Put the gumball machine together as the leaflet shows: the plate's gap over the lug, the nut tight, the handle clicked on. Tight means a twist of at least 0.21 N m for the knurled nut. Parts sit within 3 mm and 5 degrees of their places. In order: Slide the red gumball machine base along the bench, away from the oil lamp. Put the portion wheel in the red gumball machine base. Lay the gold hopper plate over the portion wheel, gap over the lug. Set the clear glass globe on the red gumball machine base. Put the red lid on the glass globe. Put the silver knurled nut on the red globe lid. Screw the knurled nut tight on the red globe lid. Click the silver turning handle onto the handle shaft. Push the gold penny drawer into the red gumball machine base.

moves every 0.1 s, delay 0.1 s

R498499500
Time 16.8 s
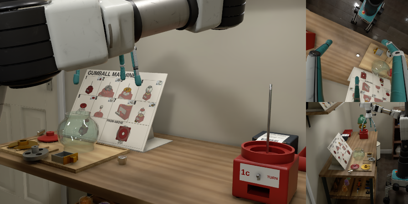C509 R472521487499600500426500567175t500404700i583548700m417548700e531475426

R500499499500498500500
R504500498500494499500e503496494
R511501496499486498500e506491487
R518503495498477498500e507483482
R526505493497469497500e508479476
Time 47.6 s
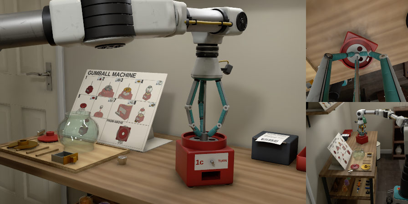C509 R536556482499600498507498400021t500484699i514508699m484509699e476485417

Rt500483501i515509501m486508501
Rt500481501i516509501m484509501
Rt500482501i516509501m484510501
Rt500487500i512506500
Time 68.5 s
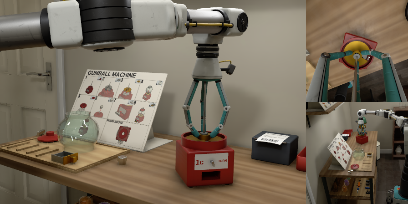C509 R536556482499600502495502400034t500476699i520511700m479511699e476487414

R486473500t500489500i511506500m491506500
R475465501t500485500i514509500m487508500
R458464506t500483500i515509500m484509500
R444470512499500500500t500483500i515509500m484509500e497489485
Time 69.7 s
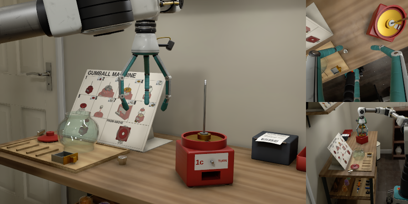C509 R490540503500600501495501400115t500436700i555532700m444532700e475479416

R444499541500500500500t500483500i516509500m485509500
R446500543t500483500i515509500m485509500
R445501543t500484500i514508500m486508500
R444501544
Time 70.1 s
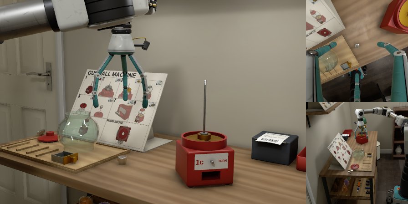C509 R475540515500600500495500400156t500416700i573542700m427542700e475476425

R443501545500500500500
R443502546
R443503547e487493552
R443505545
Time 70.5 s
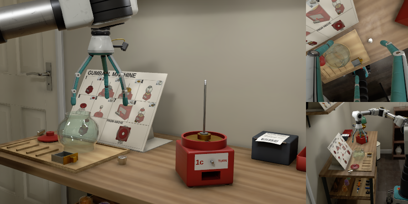C509 R458541530500600500495500400171t500408700i579546700m421546700e473475441

R445506540500500500500
R450509534
R461512525
R474514517
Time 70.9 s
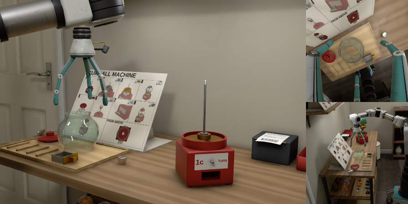C509 R439544544500600499495499400171t500408700i579546700m421546700e467473460

R486511509
hold
hold
hold
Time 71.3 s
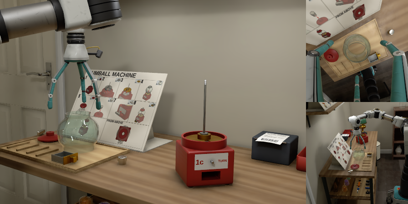C509 R436547546500600500495500400171t500408700i579546700m421546700e466474463

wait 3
R499499500
hold
hold
R499505500
R499512500
R499525500
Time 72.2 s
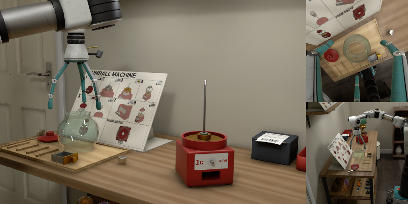C509 R436548546500600500495500400171t500408700i579546700m421546700e466475463

R499536500
R499546500
R498550501e503523503
R498545501
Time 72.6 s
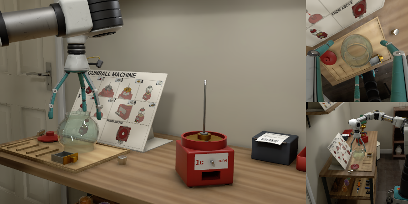C509 R437560546500600500495500400171t500408700i579546700m421546700e467482464

R499535501t500502500i499499500m502499500
R500522501t500508500i494496500m507496500
R500511500t500511500i491495500m510494500
Rt500511500i491495500m509494500
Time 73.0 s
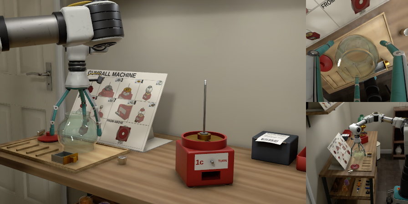C509 R437571547500600500495500400160t500414700i575543700m426543700e467486465

Rt500511500i491495500m509495500
Rt500511500i491495500m510495500
Rt500510500i491495500m499501500
R500495500t500503500i497498500m506497501
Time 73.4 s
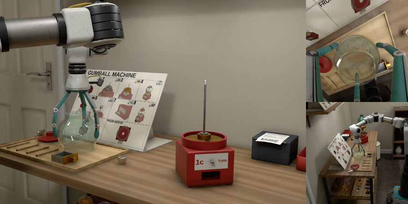C509 R437572547500600500495500400140t500425700i566538700m432539699e467486465

R500490499t500511501i486492502m518489502
R499482499t500519502i475485502m531481502
R499475500t500522502i471483502m531481502
R498475500i471485501
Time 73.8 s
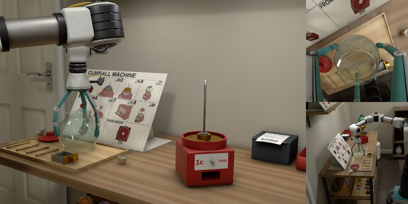C509 R437570547500600500495500400137t500426699i565537700m434539700e468485464

R498478500t500521501
R498485500
hold
hold
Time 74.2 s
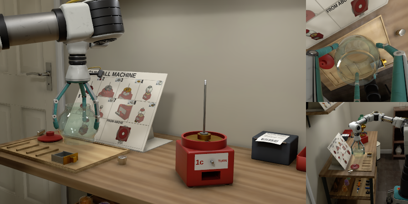C509 R437564547500600500495500400137t500427700i564538700m433539700e467482464

R499497500
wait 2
R502492498
R506486495
R517475487
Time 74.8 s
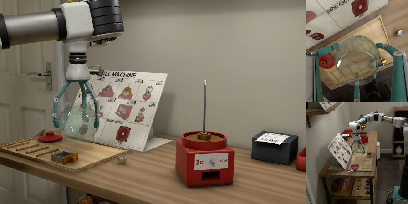C509 R437563547500600500495500400137t500427700i564538700m433539700e467482464

R528468479
R539462472
R545461469
R548459469499499500500i471485501m531483501e510488460
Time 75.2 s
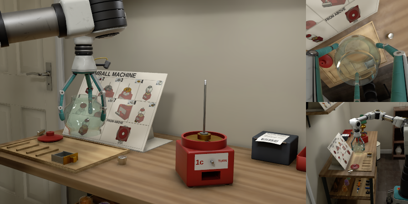C509 R447554540500600500495500400137t500427700i564538700m433539700e471478453

R549458469e507486463
R549457469499500500500e506488465
R549457469e504487466
R548456468
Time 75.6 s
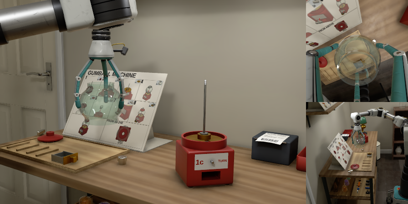C509 R463541530500600500496500400136t500428700i564538700m433539700e473474441

R547457468
R548456468
R549456469
R550457469
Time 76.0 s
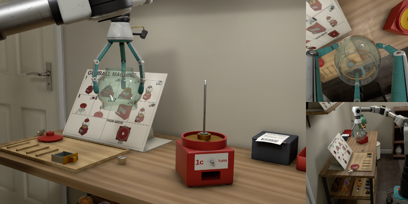C509 R477530521499600500495500400136t500428700i564538700m433539700e473471434

R550458469
R551458468
R552458467
R553460466
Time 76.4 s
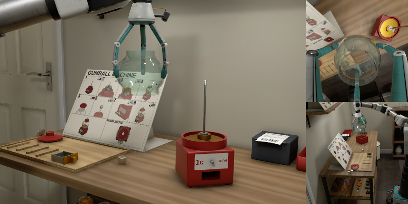C509 R494517511499600500495500400136t500428700i564538700m433539700e473468428

R554462466499500499500
R554465466
R553468466
R553472465
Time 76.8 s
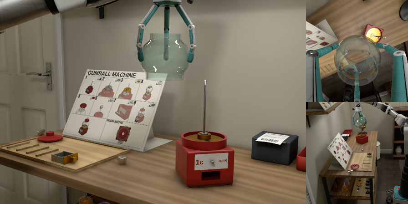C509 R514504498499600499495499400136t500428700i564538700m433539700e471463428

R552480465
R546499468i470486501m531484501
R537520473
R523543482
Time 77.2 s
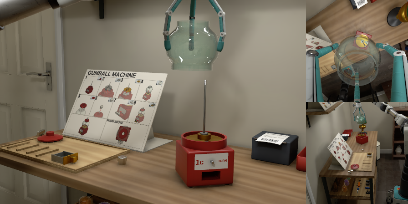C509 R529499488499600499495499400136t500428700i564538700m433539700e470461432

R510558490e512529478
R501566498e511531475
R497568501
R498566500
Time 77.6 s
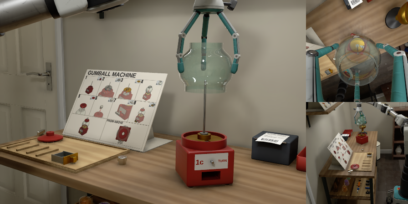C509 R536516484500600499495498400136t500428700i564539700m433539700e473469426

R499561498
R499548497
R498532498
R497516499
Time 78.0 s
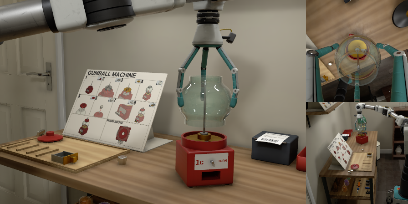C509 R536537483500600498495498400136t500428700i564539700m433539700e475478420

hold
hold
R498497500
hold
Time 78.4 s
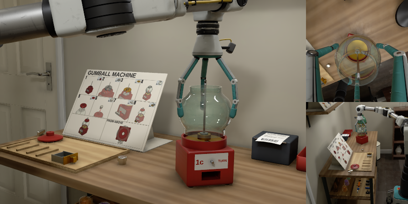C509 R536542483500600499495499400136t500428700i564539700m433539700e476480418

Rt499520501i471485501m532485501
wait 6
R497496500
hold
Rt499519501i470486501
hold
hold
R497496496505500500500
R496496493510500500500
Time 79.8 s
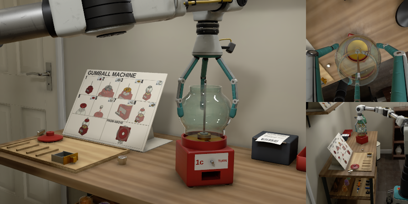C509 R536542484500600499495499400136t500429699i565538700m434540700e476480418

R495499492510500500500
R495501494t499519501i469487501
R496502495
R497501495500500500500
